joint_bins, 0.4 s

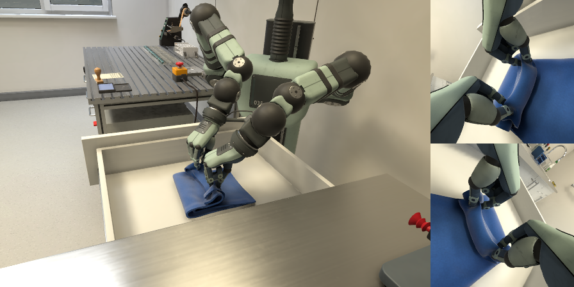R joints 139 0 45 97 56 -9 20, 550 -71 819, 1 -1 -100, 94 -35 1, 0, tips 12 37 104, 13 51 105, 6 38 53, -8 36 47. L joints 119 8 47 62 17 -43 -72, 612 -4 819, 0 -1 -100, -34 94 -2, 0, tips 12 -36 104, 13 -51 105, 6 -38 53, -8 -36 47. Torso joints 508. Camera 1155 200 1221, -83 -32 -45, -38 92 4

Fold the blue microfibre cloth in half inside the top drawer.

126 128 129 129 126 129 130 0 128 128 128 128 128 128 128 128 128 128 128 128 128 129 126 131 128 129 128 0 128 128 128 128 128 128 128 128 128 128 128 128 128
